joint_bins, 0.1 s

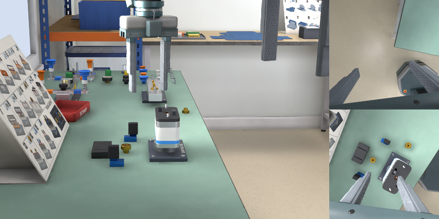R joints 95 23 -96 86 -86 86 -26, 666 -93 169, 1 0 -100, -100 2 -1, 68. L joints 89 52 -64 90 89 -115 37, 622 404 307, 0 0 -100, 0 -100 0, 128. Torso joints 679. Base. Camera 1125 1062 439, -39 -89 -26, -92 40 1

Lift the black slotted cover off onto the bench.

125 127 125 134 125 126 154 135 128 128 128 128 128 128 128 255 128 128 128 128
